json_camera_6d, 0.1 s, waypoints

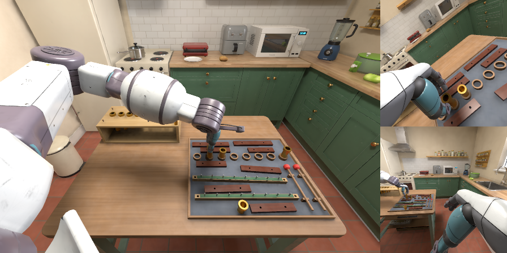R 585 325 -63, -46 47 75, 33 -69 64, 119, tips 21 -13 152, 30 130 154, 6 130 155. L 91 77 668, 0 79 61, -15 61 -78, 37, tips 21 -29 153, 33 -86 154, 9 -86 154. Base. Head 40 38. Camera 1370, 0 -79 -61
{"right": {"position": [0.585, 0.325, -0.063], "rotation": [-0.820, -0.548, -0.164, 0.335, -0.692, 0.640], "gripper": 0.119, "thumb": [0.021, -0.013, 0.152], "index": [0.030, 0.130, 0.154], "middle": [0.006, 0.130, 0.155]}, "left": {"position": [0.091, 0.077, 0.668], "rotation": [0.989, 0.093, -0.114, -0.147, 0.607, -0.781], "gripper": 0.037, "thumb": [0.021, -0.029, 0.153], "index": [0.033, -0.086, 0.154], "middle": [0.009, -0.086, 0.154]}, "base": [0.000, 0.000, 0.000], "head": [0.705, 0.662]}

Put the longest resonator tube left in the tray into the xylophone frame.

{"right": {"position": [0.585, 0.325, -0.063], "rotation": [-0.820, -0.548, -0.163, 0.335, -0.692, 0.640], "gripper": 0.119, "thumb": [0.021, -0.013, 0.152], "index": [0.030, 0.130, 0.154], "middle": [0.006, 0.130, 0.155]}, "left": {"position": [0.090, 0.088, 0.677], "rotation": [0.989, 0.092, -0.115, -0.147, 0.608, -0.780], "gripper": 0.037, "thumb": [0.021, -0.029, 0.153], "index": [0.034, -0.087, 0.154], "middle": [0.009, -0.086, 0.154]}, "base": [0.000, 0.000, 0.000], "head": [0.692, 0.662]}
